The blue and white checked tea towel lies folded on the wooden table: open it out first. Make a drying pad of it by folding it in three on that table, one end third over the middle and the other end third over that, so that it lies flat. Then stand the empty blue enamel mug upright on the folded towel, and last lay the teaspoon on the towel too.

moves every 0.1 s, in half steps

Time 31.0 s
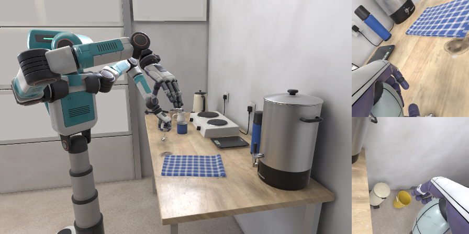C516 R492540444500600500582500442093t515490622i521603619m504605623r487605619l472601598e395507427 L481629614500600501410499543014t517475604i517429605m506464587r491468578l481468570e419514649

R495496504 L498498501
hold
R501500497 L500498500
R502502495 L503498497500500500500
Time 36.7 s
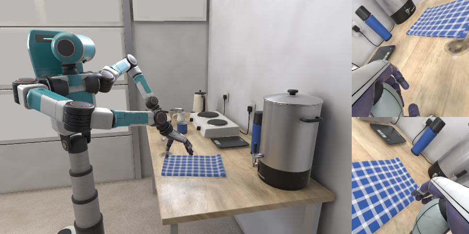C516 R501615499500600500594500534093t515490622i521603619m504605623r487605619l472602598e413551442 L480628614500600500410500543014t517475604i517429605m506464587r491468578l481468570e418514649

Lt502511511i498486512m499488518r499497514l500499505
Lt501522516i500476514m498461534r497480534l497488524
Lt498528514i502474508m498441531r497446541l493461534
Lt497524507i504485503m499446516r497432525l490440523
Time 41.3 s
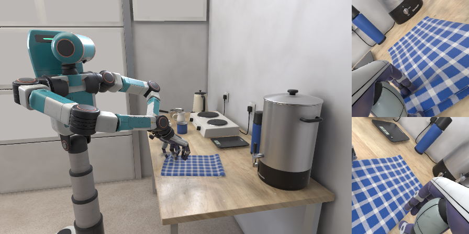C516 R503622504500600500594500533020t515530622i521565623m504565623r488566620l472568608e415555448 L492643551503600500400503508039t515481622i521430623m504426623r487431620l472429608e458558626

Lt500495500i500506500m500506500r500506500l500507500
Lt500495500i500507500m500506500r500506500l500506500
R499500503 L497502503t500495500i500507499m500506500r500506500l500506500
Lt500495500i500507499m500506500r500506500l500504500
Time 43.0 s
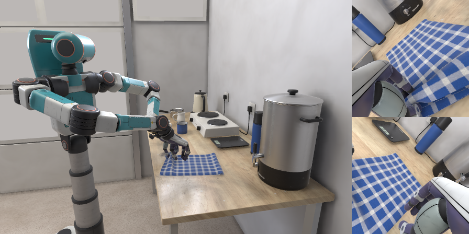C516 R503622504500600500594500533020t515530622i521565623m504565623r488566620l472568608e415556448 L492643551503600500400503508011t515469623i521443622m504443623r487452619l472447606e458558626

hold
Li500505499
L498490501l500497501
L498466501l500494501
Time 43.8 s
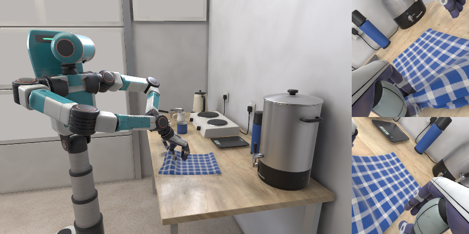C516 R503622504500600500594500533020t515530622i521565623m504565623r488566620l472568608e415555448 L492632551503600500400503508006t515467623i521447621m504445622r488451620l473441608e458551629

Lt505464481i498519492m501509496
Lr500502500
Lt505463480i497520491m500509496l500497500
R500498500 L500500500m500510496
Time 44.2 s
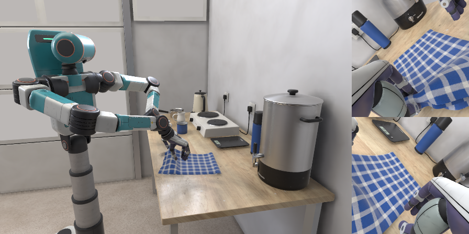C516 R503622504500600500594500533020t515530622i521565623m504565623r488566620l472568608e415556448 L492631551503600500400503508004t515466623i522448620m505447622r487450620l472443607e458551629

Lt505462480l500497501
Ll500497501
Ll501499500
R499500503 Ll501503500
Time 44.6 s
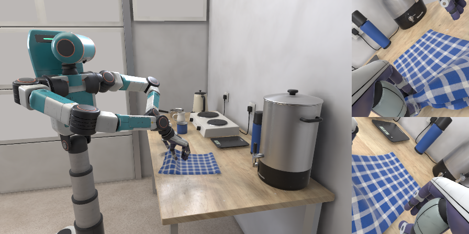C516 R503622504500600500594500533020t515530622i521565623m504565623r488566620l472568608e415556448 L492631551503600500400503508003t515466623i521448620m504448623r487451621l472439608e458551629

R511516526500498500500e506526528
R527536556500492500500e514558568 Ll500501500
R534546573500490500500e519556590 Ll500502500
R533548571500490500500
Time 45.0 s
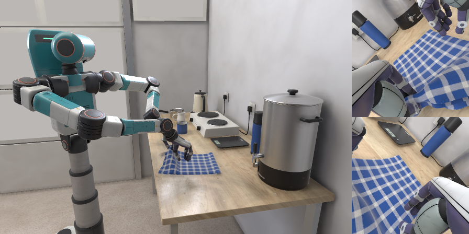C516 R508629514499600500593501538020t515530622i521565623m504565623r488566620l472568608e418564461 L492631551503600500400503508003t515466623i521448620m504448623r487451621l473442608e458551629

R526544554
R519540538499496498500 Ll500501500
R511536521 Ll500501500
R507532510 Ll500501500
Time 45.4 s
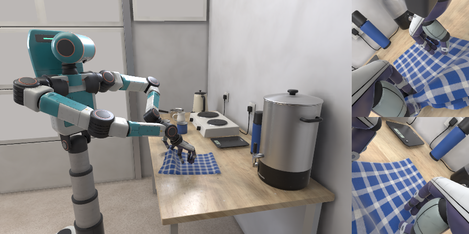C516 R512638523499600500591501541020t515530622i521565623m504565623r488566620l472568608e420569477 L492631551503600500400503508003t515466623i521448620m504448623r487451621l473444607e458551629

R501532502 Ll500502500
R498530501
R499520498
Ll500502500
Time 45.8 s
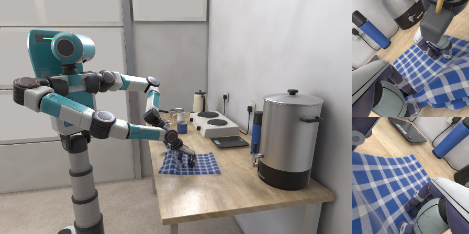C516 R512643523500600500591500541020t515530622i521565623m504565623r488566620l472568608e420571481 L492631551503600500400503508003t515466623i521448620m504448623r487451621l472446607e458551629

hold
R500508500
Rt499500499 Ll501502500
hold
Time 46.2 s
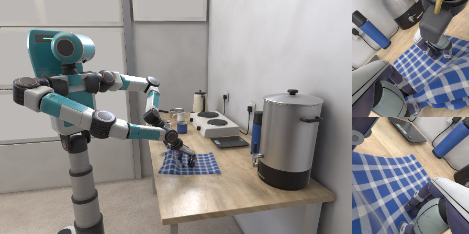C516 R512643523500600499591501541020t515530622i521565623m504565622r488566620l472568608e420571481 L492631551503600500400503508003t515466623i521448620m504448623r487451621l472448607e458551629

hold
Rm500501501 L498492501
Rt500503500i500499500r500497500l500497500 L494484502t504469486i499516493m500507497
Rt501507498i500496499m500499500r500494500l500494500 L494480502t503475490i499513495m500505498
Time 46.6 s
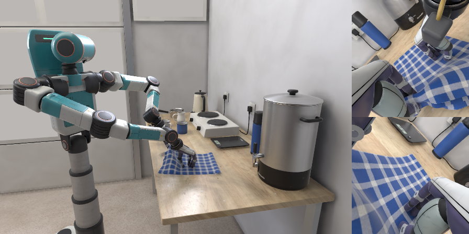C516 R513643523500600500591500541020t515529621i521564623m504564622r488565620l472567608e420571481 L491630551503600500400503508004t515466623i521447620m504448623r487451620l473449606e457550629

Rt501512497i500494499m500499500 L493480505t502479492i500511496m500504498
Rt501509498r500496500 L495480504t502482493i500510496m501503498
R498506496t500504499i500498499 L496482502t502484495i499509497l499499500
Rt499499501r500498500l500498500 L496488500t501485495i499508497m500503499
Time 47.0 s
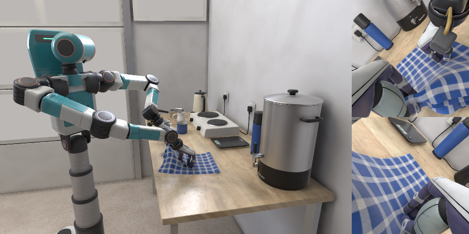C516 R513643524500600500591500541007t516539619i521559622m504562622r488560620l472562608e420571482 L490626552503600500400503508005t515466623i521447621m504447623r487451620l473449606e456547631

Rt499497501i500501500 Lt501486495i500507497
Rt499496502 Lt501487496m500503499
Rt499496502i500502501 Lt501488496i499507498
Rt499496502
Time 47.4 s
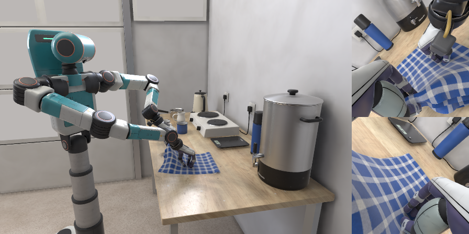C516 R513643524500600500591500541009t516537620i521560622m504562622r488558620l472560608e420571481 L490625551503600500400503508005t515467624i521447621m504447623r487452620l472448607e457547631

Rr500499500l501499500 Li499506498m500502499
Ri500501500 Lt501489496
Rm500500501r500499500
Rl500499500
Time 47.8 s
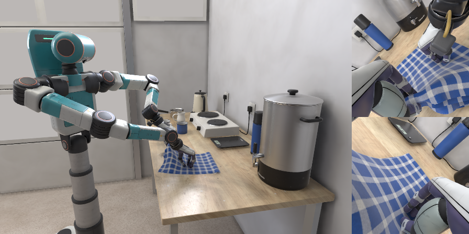C516 R513643524500600500591500541009t517537621i521560622m504562622r488557620l473559608e420571481 L490625551503600500400503508006t515467623i521447621m504447623r487452620l472448607e457547631

Rt499496501 L497492503
L496486506t500489497
L495482504
L495484504
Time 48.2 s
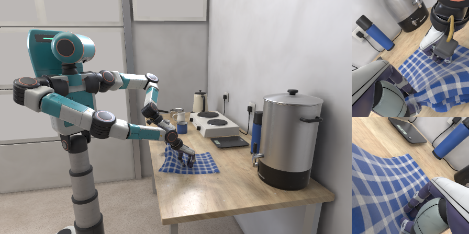C516 R512643524500600500591500541010t517535621i521560622m504561622r488557620l473558608e420571481 L489622552503600500400503508005t515466623i521446621m504446623r488452620l472448607e456546631

hold
Rt498497501
L498498501
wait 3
L497492503
L498486505
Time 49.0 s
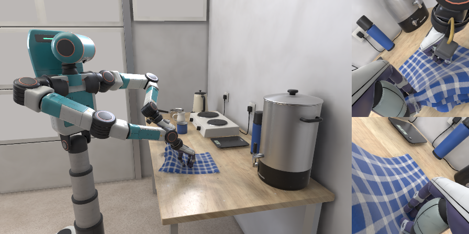C516 R512643524500600500591500541010t517535621i521560622m504561622r488557620l473558608e420571481 L489622552503600500400503508004t515465623i521446621m504446623r488452620l472448607e456545632

L499482507t500491497
L496484506
L495490504
hold
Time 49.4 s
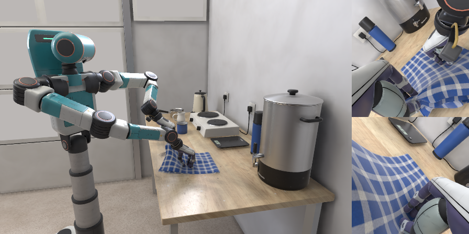C516 R512643524500600500591500541011t517535621i521560622m504561622r488557620l473558608e420571482 L489619553503600500400503508002t515464623i521446621m504446623r488453620l472448607e455542633

hold
hold
hold
hold
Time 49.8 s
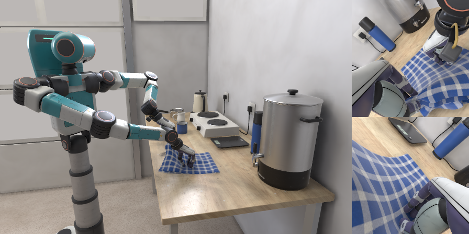C516 R512643524500600500591500541011t517535621i521560622m504560622r488557620l473558608e420571481 L489619553503600500400503508002t515463623i521446621m504446623r488453620l472448607e455542633

hold
hold
R499506492
R499506494
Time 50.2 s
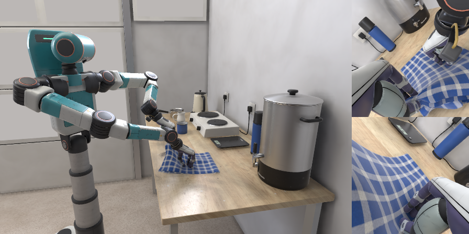C516 R512643524500600500591500541011t517535621i521560622m504561622r488557620l473558608e419571481 L489619553503600500400503508002t515463623i521446621m504446623r488453620l472448607e455542633

hold
hold
hold
R497506493
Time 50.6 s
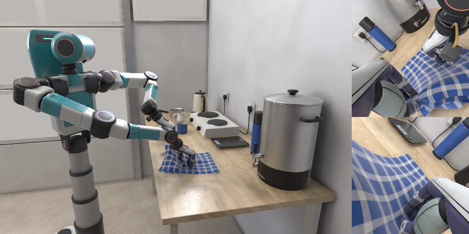C516 R512643524500600500591500541011t517534621i521560622m504560622r488557620l473558608e420571482 L489619553503600500400503508002t515463623i521446621m504446623r488453620l472448607e455542633

Lt500491497
R497488488t498496501i500504501m500504501r500503500l500503500 L500498500t502482493i499512496m501505498l500501500
R495464485t498491501i500509501m500509501r500511500l499510500 L502498499t503471486i498518493m501509496l501501500
R493450479t499488501i500513501m500512501r500515500l500515500 L503496497t505465480i498520490m501511494l501502500
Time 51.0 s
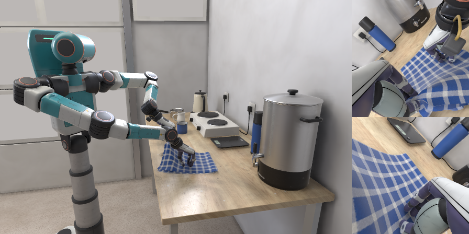C516 R512640522500600500591500541019t516531622i521564623m504565623r488561620l472562608e420570477 L489619553503600500400503508000t515463623i522448620m504447623r488453620l472449606e455542633

R490446472t499490500i500511500m500510500r500510499l499512500e500474439 L503498497
R485452456500502500500r500509500l501509499e493474429 L502498495500504500500t505465480i497520490
R479458442500504500500t500497500r500505500e484478422 L504498494501508502500
R473462427501504502500e475482417 L502496495501508502500
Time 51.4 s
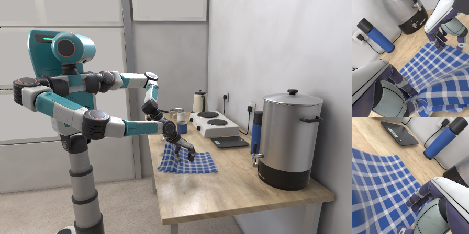C516 R509630513500600499592500540039t515521622i521575623m504575623r488575620l473576607e418565462 L490619552502600500401502511000t515462622i522447621m504447623r488453620l473450606e455543633

R471462419501506502500e471482419 L499496494500508500500
R470466417500506500500l500501500e466482421 L501496493500510500500
R470466417500506500500e464480426 L502496495501510502500
R469468420501506502500e462482433 L503496492501508502500
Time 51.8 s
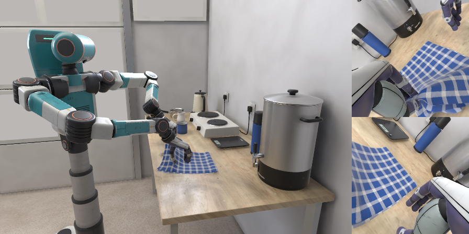C516 R503622495500600499594500535040t515520622i521575623m504575623r488576620l473577607e411561444 L490618551501600500402501518000t515462622i522447621m504447623r488453620l473450606e455542633

R471468423501504502500e463482440 L505496487499510503500
R474470431500506500500e464482448 L509494481499518503500
R477472438500508500500 L513494475500528500500
R479474446501508502500 L514492468499536498500
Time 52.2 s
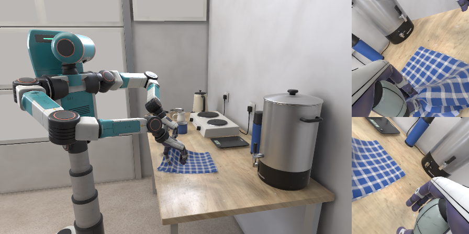C516 R497615479501600500595500531040t515520622i521575623m504575623r488576620l473577607e403557432 L492617547500600500405500531000t516462622i522447621m504447623r488453620l473450606e456542632

R479478448501506502500 L516492462500538500500
R481476452500506500500 L517492460500536500500
R481476452500508500500 L517494460500536500500
R481476452500508500500 L518494462500536500500
